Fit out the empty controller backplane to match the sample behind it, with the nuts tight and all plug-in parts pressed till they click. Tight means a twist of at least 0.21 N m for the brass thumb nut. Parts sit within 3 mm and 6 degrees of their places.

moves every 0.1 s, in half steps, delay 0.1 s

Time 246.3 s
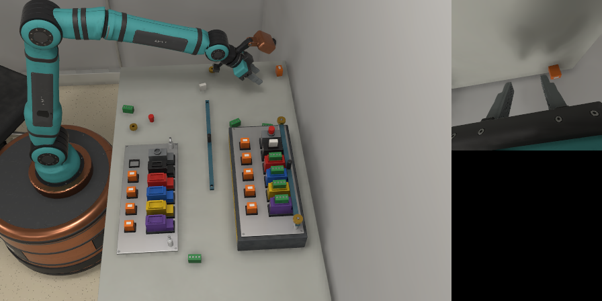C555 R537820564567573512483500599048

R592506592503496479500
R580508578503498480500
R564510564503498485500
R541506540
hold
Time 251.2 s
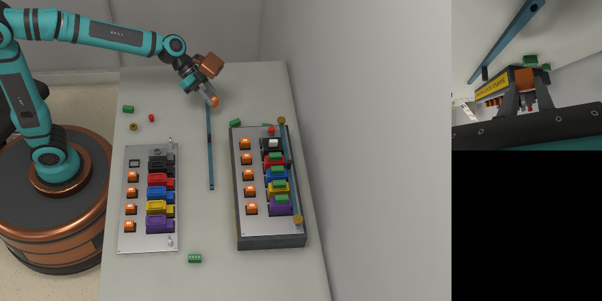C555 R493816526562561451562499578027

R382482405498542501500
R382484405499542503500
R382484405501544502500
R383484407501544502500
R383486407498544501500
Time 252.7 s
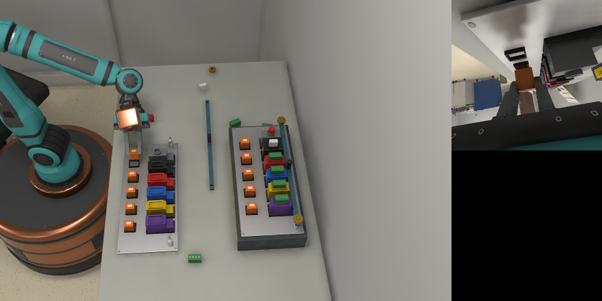C555 R429823473506561421600500508027

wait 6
R498498501
hold
hold
R499502503
R497508504
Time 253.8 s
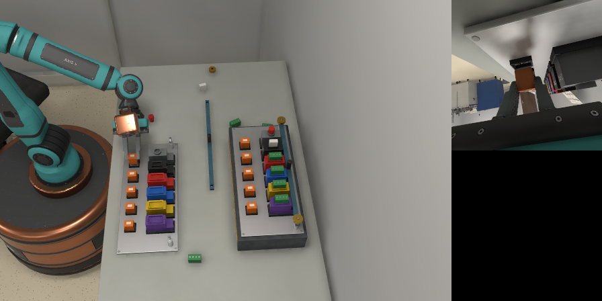C555 R428826473505561421600500506027

R497512504
R498512501
R498514501
R499516498
R499520498
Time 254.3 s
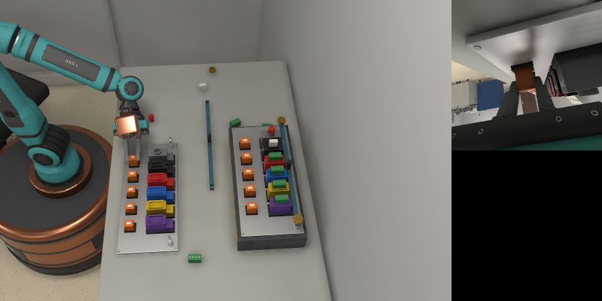C555 R428829473505561421600500506027

R498522496
R498520496
hold
R499506498
R498502501
R498500501
R498498501
hold
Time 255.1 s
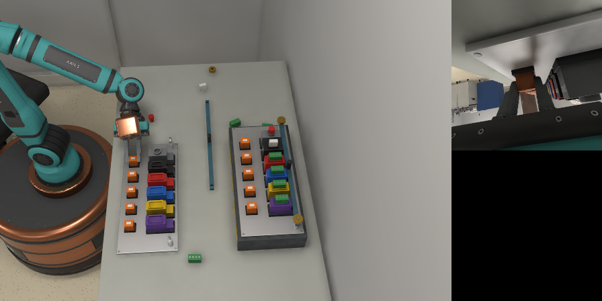C555 R428830473505561421600500506027

hold
R498498501500500500513
hold
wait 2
R498494501
R498472501
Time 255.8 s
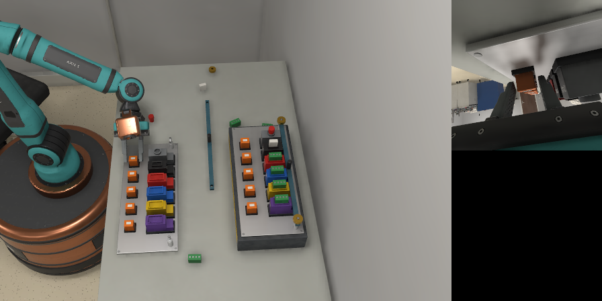C555 R428830473505561421600500506040

R498448505504496500500
R496440531514480502500
R492450564527460504500
R489476593538442508500
R486494608542432512500
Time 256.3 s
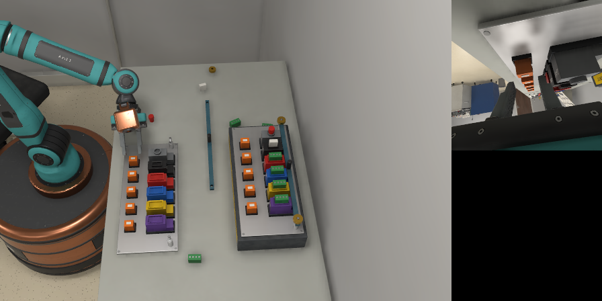C555 R427822477511567426599501516040

R483508616545428518500
R481512622545426522500
R479514623543426527500
R477512622540426531500
R474512621538426535500
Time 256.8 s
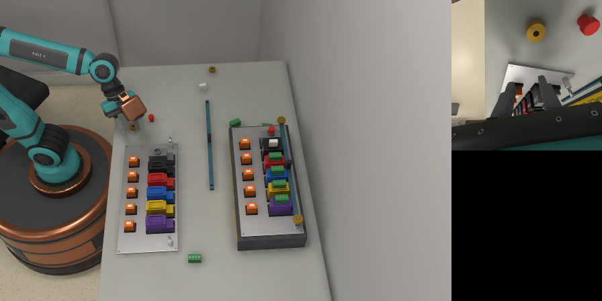C555 R424823501529587461579502561040

R471510620533426539500
R470510616528428542500
R469512608524430542500
R471512593517440538500
R477514574514452531500
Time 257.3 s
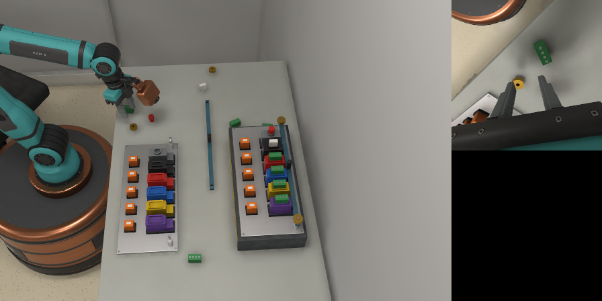C555 R418826525514599492537502593040

R484510548509470522500
hold
R495502507503494505500
hold
hold
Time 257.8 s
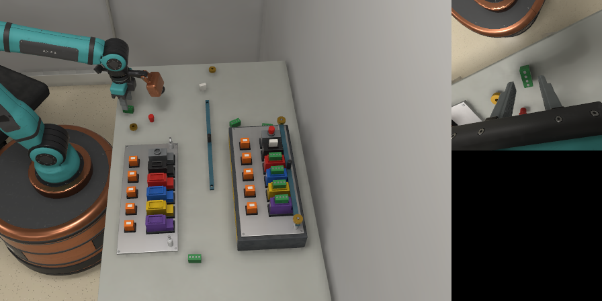C555 R415828535500600500515500599040

hold
R497510499
R497522499500502500500
R497532499
R498532501
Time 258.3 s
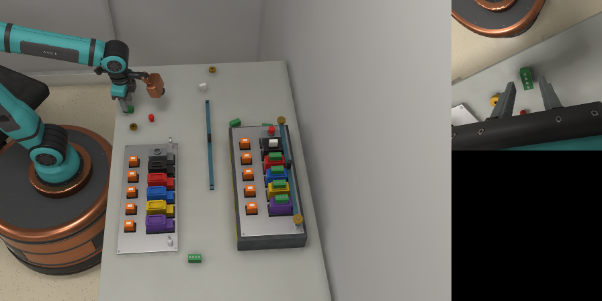C555 R415830535500600500515500599040

R498526501
R498518501
R497510499
hold
hold
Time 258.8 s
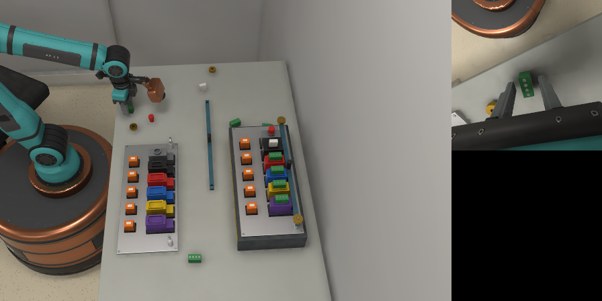C555 R415835535500600500516500599040

hold
R500498500500500500460
hold
hold
hold
R497494499
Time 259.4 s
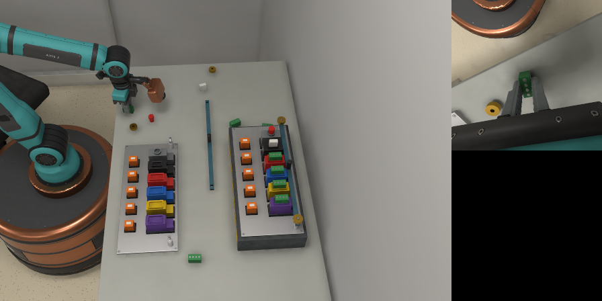C555 R415835535500600500516500599017

R500474491
R504454478
R514446444500498500500
R524450411500494500500
R533458384500494500500
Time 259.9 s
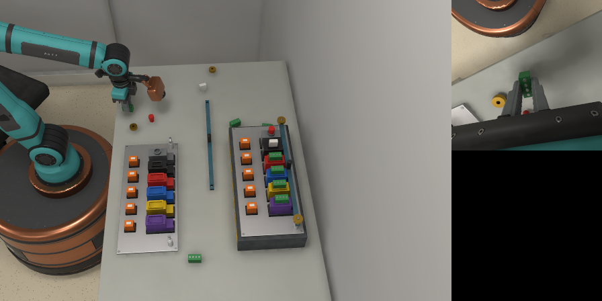C555 R416829532500600500515500599017

R538464371498492501500
R539466366497494499500
R540466363497492499500
R538466364
R537468362498492501500
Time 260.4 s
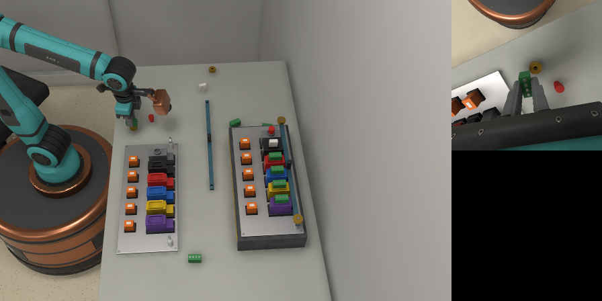C555 R424822506500600501511499599017

R537468362498492501500
R538468364498492501500
R538470364497494499500
R538474364497494499500
R540480363498492501500
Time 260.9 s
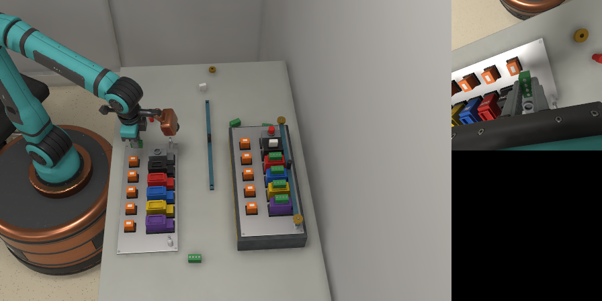C555 R433815478500600501505499600017

R539486361498492501500
R541492360498492501500
R539496361497494499500
R540498363497492499500
R540500363498492501500
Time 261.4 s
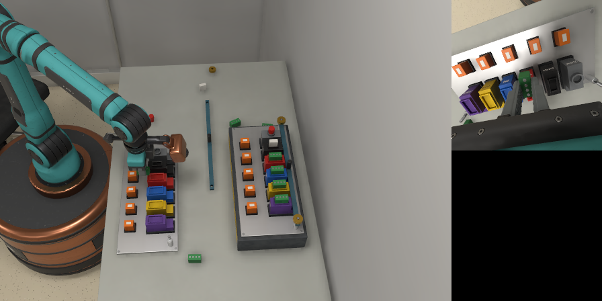C555 R441812449500600501500499600017

R539500366498492501500
R538502368498494501500
R532510387497494499500
R525518413
R514516448
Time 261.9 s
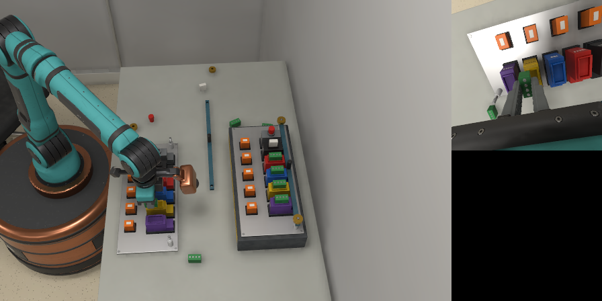C555 R450813422500600501495499600017

R505508475
hold
hold
R498498501
hold
R499500503
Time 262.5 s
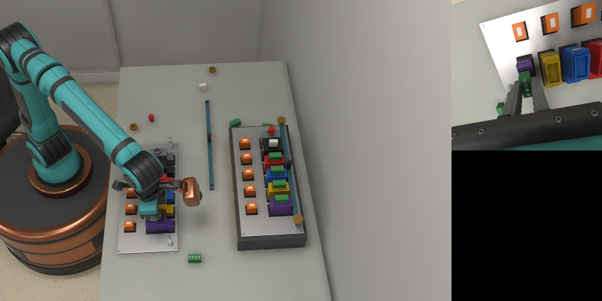C555 R452816415500600500494500600017

R500504504500498500500
R500508504
R499512503
R498512501
R498514501
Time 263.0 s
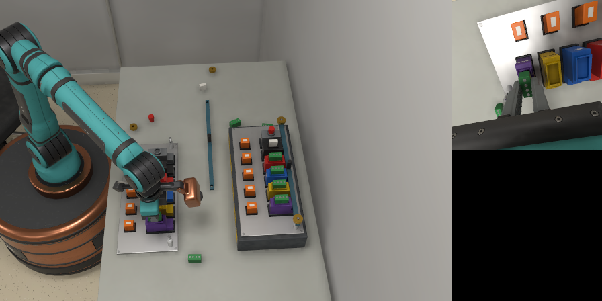C555 R452817415500600500493500600017

R498518501
R498526501
R498528501
hold
R498516501
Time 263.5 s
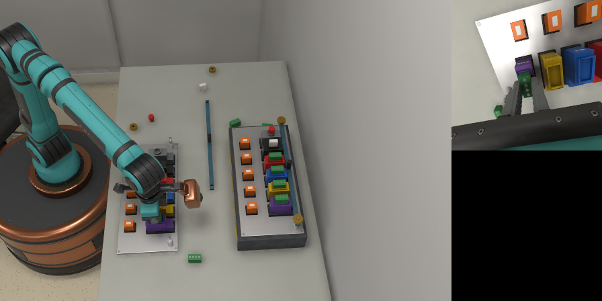C555 R452819415500600499493501600017

R498508501
R498502501
R498500501
R498498501
hold
hold
R498498501500500500521
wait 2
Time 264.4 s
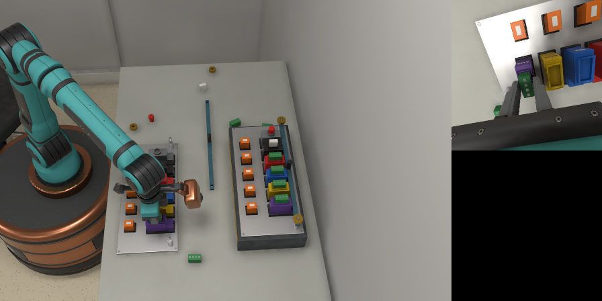C555 R452819415500600500493500600033

hold
R497492504
R500476500
R506456495502500499500
R527450477502502499500
R548460458500504500500
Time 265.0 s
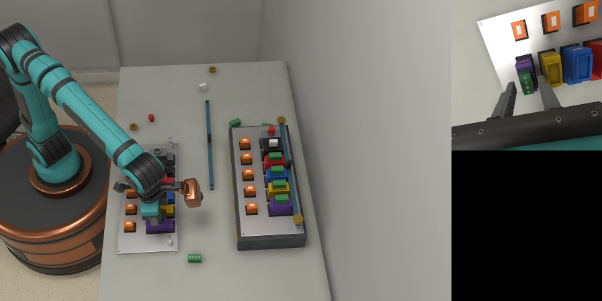C555 R453816415500600500493500600038

R568490440
R578518433500504500500
R579540431500506500500
R577552431
R573556436497506499500
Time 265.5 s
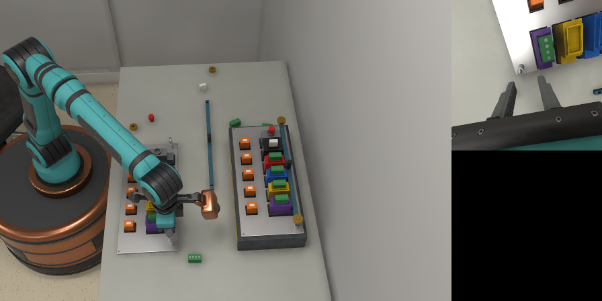C555 R466815403500600501496499600038

R568554443
R557548453499504498500
R545538461
R528524475
R514510488
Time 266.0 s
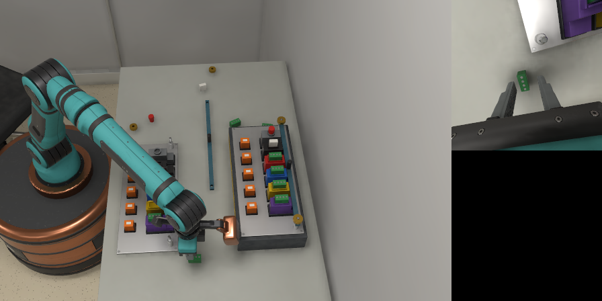C555 R480826391500600500500500600038

hold
hold
hold
R496508502
R496520502
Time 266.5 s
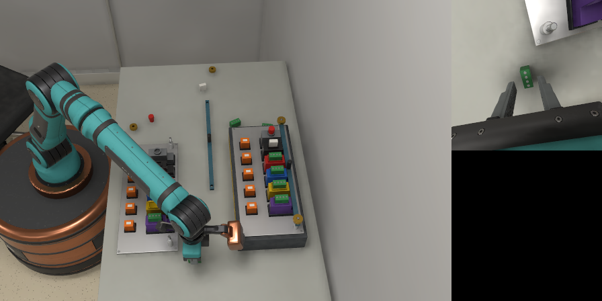C555 R482828390500600500500500600038

R496528502
R498530501498500501500
R499526503
R499518503
hold
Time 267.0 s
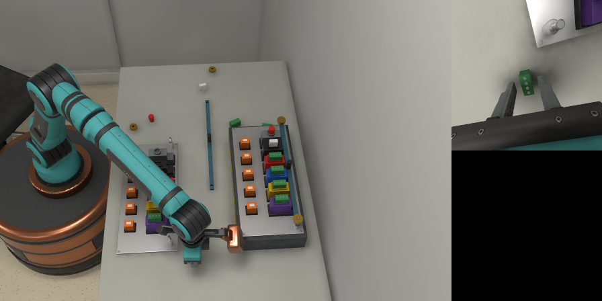C555 R482834390500600500500500600038

hold
R498498501
hold
hold
R496498502500500500462
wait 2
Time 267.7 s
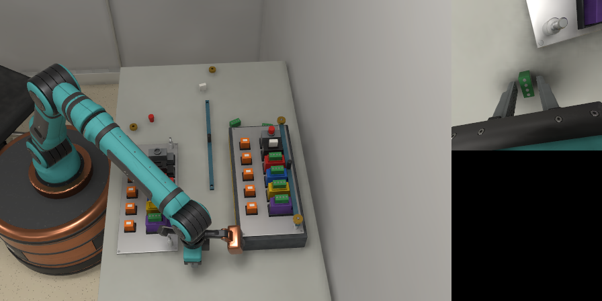C555 R482835390500600500500500600023

R498496501
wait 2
R497484504
R495462507
R485440519
R469424536502498499500
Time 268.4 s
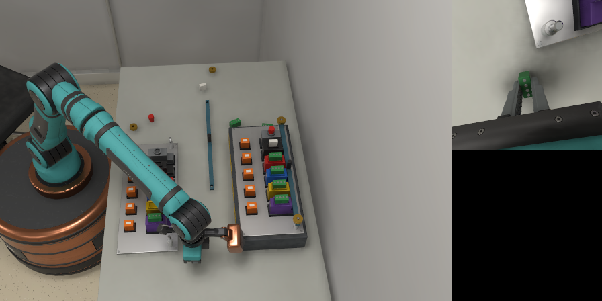C555 R481832390499600500500500600017

R454416555
R443414569
R438416576500496500500
R433422581
R429434585500496500500
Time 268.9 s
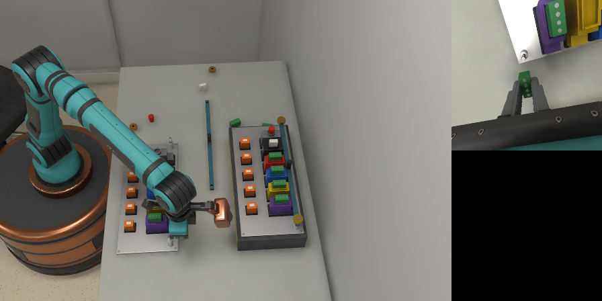C555 R472816402500600500498500600017

R426452592500496500500
R423476595
R424500593500496500500
R435522580
R450538561
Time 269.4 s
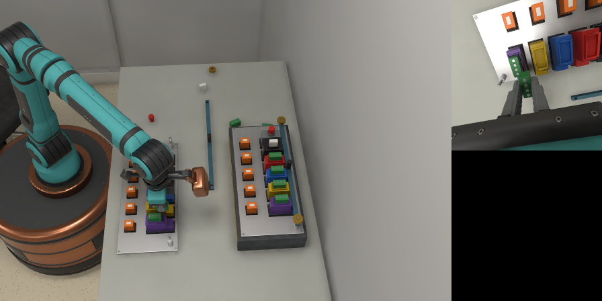C555 R456810421500600500495500600017

R468538539
R483524520
R491508509
hold
hold
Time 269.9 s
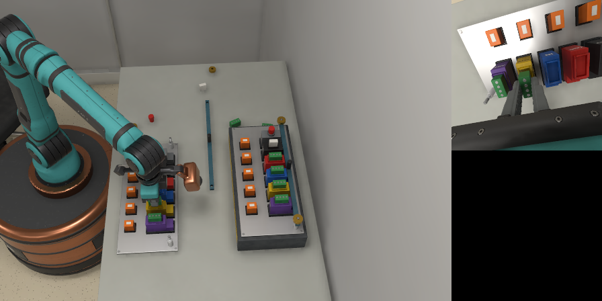C555 R451815427500600500495500600017

R498498501500498500500
hold
hold
R496502502
R496506502
R496512502
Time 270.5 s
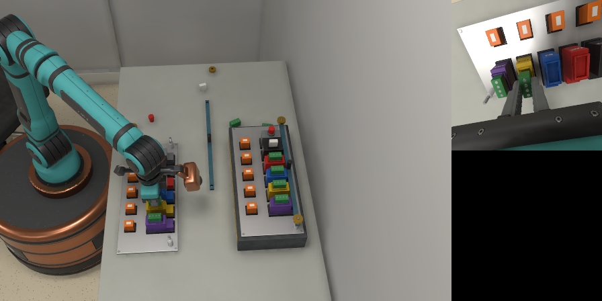C555 R451816427500600500494500600017

R499512503
R499514503
R499514503
R498520501
R498526501
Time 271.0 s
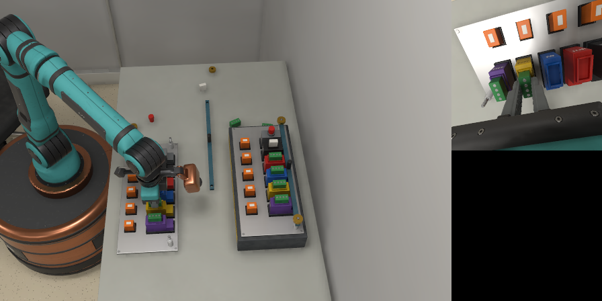C555 R451818427500600500494500600017

R498524501
hold
R499510503
R499504503
R499500503
R498496501
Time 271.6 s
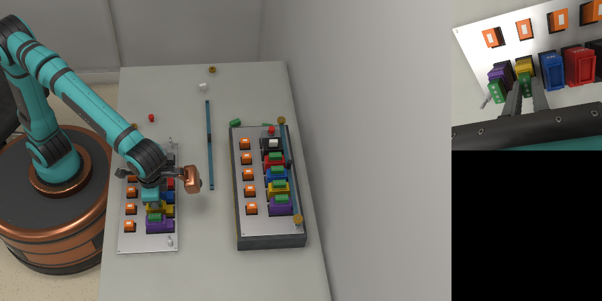C555 R451819427500600500494500600017

hold
hold
hold
R496496502500500500535
hold
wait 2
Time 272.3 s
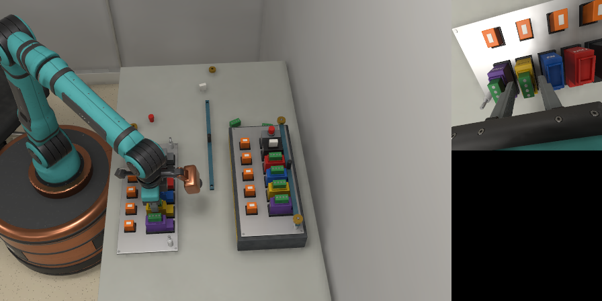C555 R451819427500600500494500600051

R500484504
R503458505
R520442521499492498500
R546444546499478498500
R572458571500466500500
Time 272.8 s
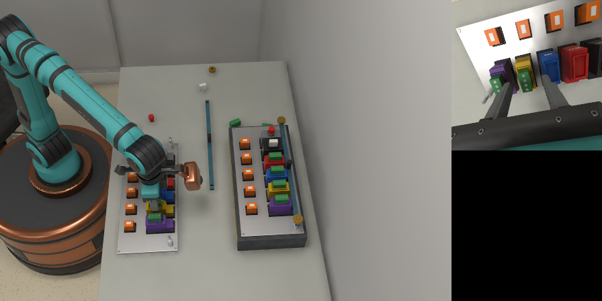C555 R452814428500600500493500600052

R590472589500460500500
R598480596500458500500
R598484600502456499500
R600484599502454499500
R600484599502454499500
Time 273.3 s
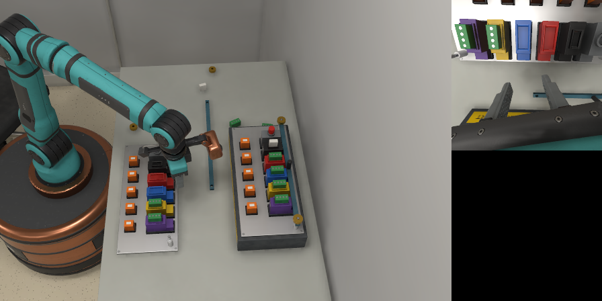C555 R470808445500600499466500594052

R601484601502454499500
R601484601502456499500
R601484601502456499500
R601486601500456500500
R601486601500454500500
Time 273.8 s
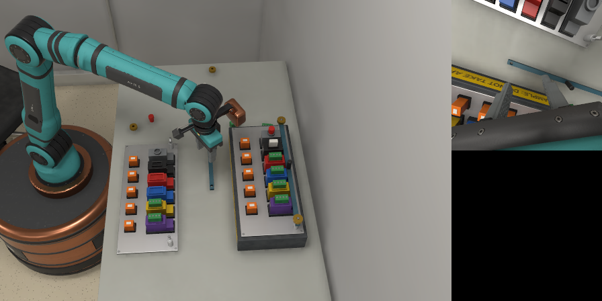C555 R491805466500600500437500578052

R601488601502454499500
R602492599501456497500
R600500599501456497500
R600512599502456499500
R597524599502456499500
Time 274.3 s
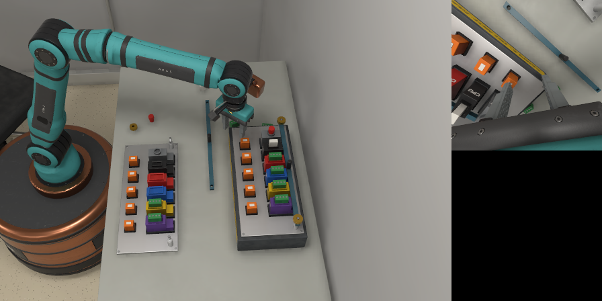C555 R513804486500600500416500554052

R596536597502456499500
R595544595500458500500
R586558586500462500500
R572576571500468500500
R551584552501476497500
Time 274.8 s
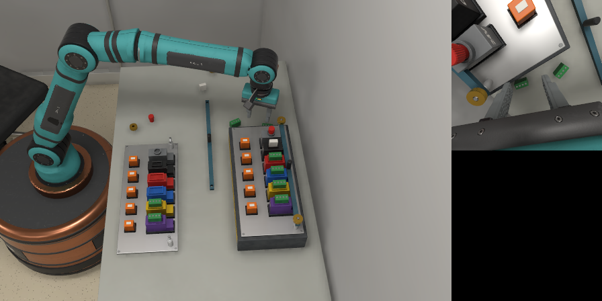C555 R533812506499600500403500525052

R532582537501484497500
R518564522
R508538512
R501514506500498500500
hold
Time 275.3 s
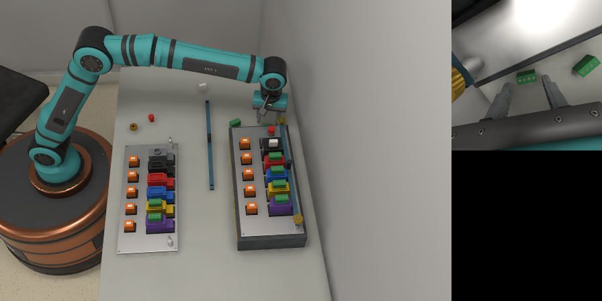C555 R541827514500600500401500514052

hold
hold
R498508501
R498520501
R498530501
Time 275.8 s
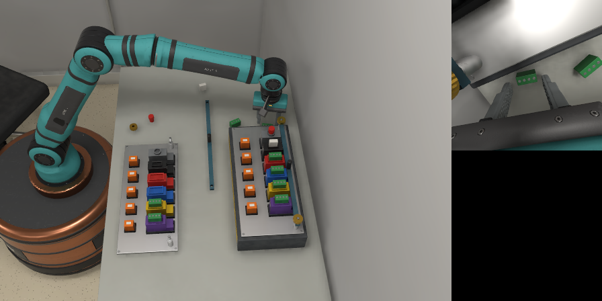C555 R541829514500600500401500513052

R498532501
R498526501
R498518501
R498508501
hold
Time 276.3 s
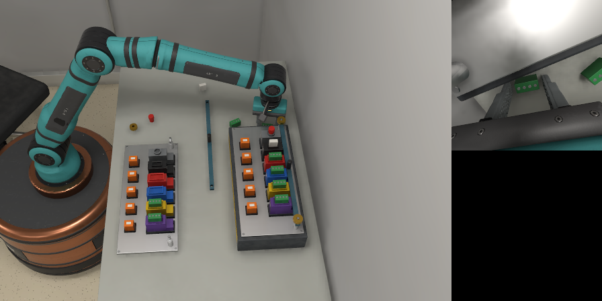C555 R541835514500600500401500513052

hold
hold
R498498501502500499460
R498498501502500499460
R498496501500500500460
R498496501500500500490
